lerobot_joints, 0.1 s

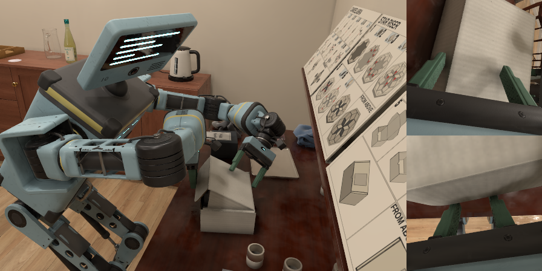R joints 138 15 -97 117 93 -82 91, 405 -3 80, 12 2 -99, 17 -98 0, 44. L joints 112 25 -72 71 -55 81 -23, 564 27 104, -35 -71 -61, -78 -14 61, 86. Torso joints 280. Base. Camera 609 -873 669, -18 88 -43, 98 22 4
{"right_j1.pos": 138.2, "right_j2.pos": 15.4, "right_j3.pos": -96.8, "right_j4.pos": 117.1, "right_j5.pos": 93.1, "right_j6.pos": -81.8, "right_j7.pos": 91.3, "right_grip.pos": 40, "left_j1.pos": 112.3, "left_j2.pos": 24.6, "left_j3.pos": -71.7, "left_j4.pos": 70.8, "left_j5.pos": -55.3, "left_j6.pos": 81.4, "left_j7.pos": -22.6, "left_grip.pos": 78, "t1.pos": 279.7, "forward.pos": 0.0, "left.pos": 0.0, "turn_left.pos": 0.0}

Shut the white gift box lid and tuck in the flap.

{"right_j1.pos": 139.5, "right_j2.pos": 15.5, "right_j3.pos": -96.2, "right_j4.pos": 116.8, "right_j5.pos": 92.0, "right_j6.pos": -82.1, "right_j7.pos": 91.1, "right_grip.pos": 40, "left_j1.pos": 112.1, "left_j2.pos": 22.9, "left_j3.pos": -71.3, "left_j4.pos": 66.8, "left_j5.pos": -52.5, "left_j6.pos": 84.4, "left_j7.pos": -22.5, "left_grip.pos": 78, "t1.pos": 279.7, "forward.pos": -0.1, "left.pos": 0.0, "turn_left.pos": 0.0}
